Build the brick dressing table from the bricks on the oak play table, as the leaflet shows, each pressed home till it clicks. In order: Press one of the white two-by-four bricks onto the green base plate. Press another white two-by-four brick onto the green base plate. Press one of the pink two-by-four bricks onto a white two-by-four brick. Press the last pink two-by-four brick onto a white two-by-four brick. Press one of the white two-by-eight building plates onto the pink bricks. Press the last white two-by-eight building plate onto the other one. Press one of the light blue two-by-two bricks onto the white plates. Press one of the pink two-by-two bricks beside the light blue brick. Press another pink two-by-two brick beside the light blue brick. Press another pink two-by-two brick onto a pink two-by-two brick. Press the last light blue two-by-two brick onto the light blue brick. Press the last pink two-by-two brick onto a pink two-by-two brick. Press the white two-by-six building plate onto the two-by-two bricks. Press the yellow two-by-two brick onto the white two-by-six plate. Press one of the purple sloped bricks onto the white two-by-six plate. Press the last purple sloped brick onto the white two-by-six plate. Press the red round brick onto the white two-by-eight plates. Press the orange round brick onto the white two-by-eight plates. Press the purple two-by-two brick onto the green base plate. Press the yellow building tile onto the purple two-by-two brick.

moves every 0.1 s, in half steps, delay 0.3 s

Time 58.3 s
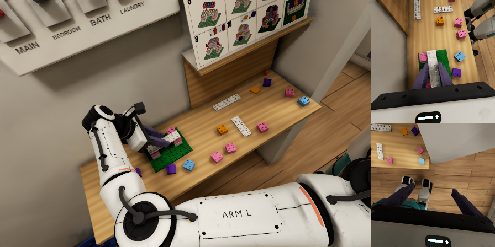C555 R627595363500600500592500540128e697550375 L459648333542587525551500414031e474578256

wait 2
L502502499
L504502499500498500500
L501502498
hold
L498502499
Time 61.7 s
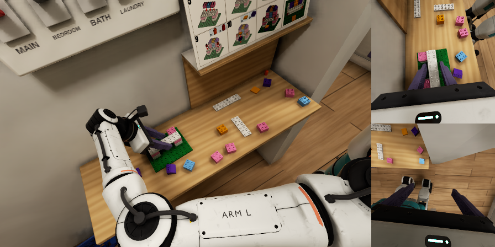C555 R627595363500600501592500540128e697550375 L460650333542587525552500415043e474579256

L562476525494464495540
L584484537494454495540
L597492546494448495540
L599496550494446495540
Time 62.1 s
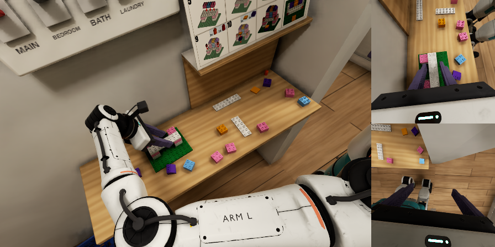C555 R627595363500600500592500540128e697550375 L464646335540587528560498420057e474577250

L593496551495446497500
L590496554495444497500e494494521
L589496559498444499500e490494545
L583500561498446499500e490498566
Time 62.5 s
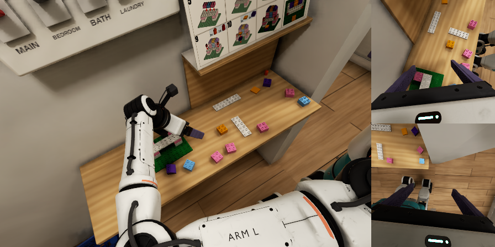C555 R627595363500600500592500540128e697550375 L485644345528588538586494450126e475576247

L577504560498446499500
L572504564499444502500
L568506567501444504500
L564512575504442505500
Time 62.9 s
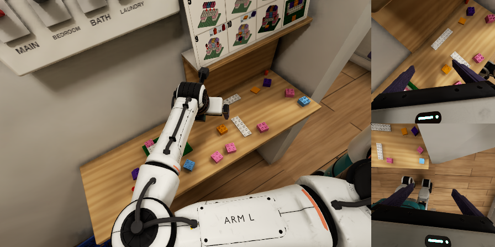C555 R627595363500600501592500539128e697550375 L504644359511589544599493489126e473576261

L559520578504444507500
L542524563504458507500
L520528540504474505500
L505518517
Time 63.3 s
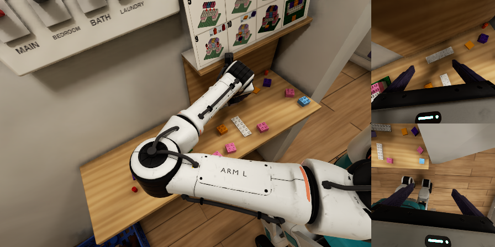C555 R627595363500600501592499540128e697550375 L519646374488589544595497532126e480578293

L501508504500498500500
hold
L500500500
hold
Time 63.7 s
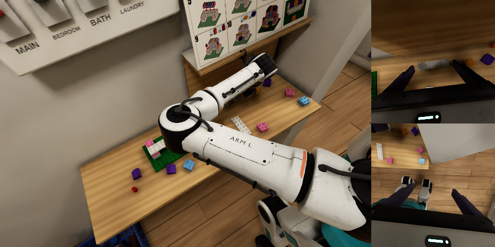C555 R627595363500600501592499540128e697550375 L523650382477587543588500547126e484581302

hold
L497518503e500500500
L494536508
L493538511
L494532508
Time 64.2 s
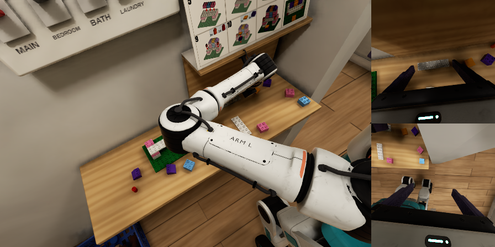C555 R627595363500600500592500540128e697550375 L523651382477587543588500547126e485581302

L495520506
L497512503
hold
L500502500
